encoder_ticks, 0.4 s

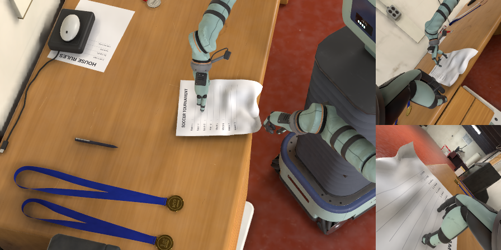R joints 32 54 -36 95 86 -56 -6, 502 -240 765, 1 1 -100, 65 76 1, 38, tips 12 3 104, 13 72 105, 5 36 62. L joints 81 50 -91 122 48 -46 67, 409 9 856, 5 -9 -99, -53 84 -10, 4, tips 13 -31 104, 18 -48 105, 3 -48 105. Torso joints 230. Camera 953 576 2253, -21 -45 -87, -85 52 -6
2413,2667,1638,3128,3022,1405,1979,38,12,3,104,13,72,105,5,36,62,2972,2622,1009,3435,2594,1525,2813,4,13,-31,104,18,-48,105,3,-48,105,230

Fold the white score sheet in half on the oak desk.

2347,2704,1659,3204,2929,1436,2103,33,14,8,104,13,72,105,5,36,62,2972,2621,1009,3433,2595,1527,2811,4,13,-31,104,18,-48,105,3,-48,105,230
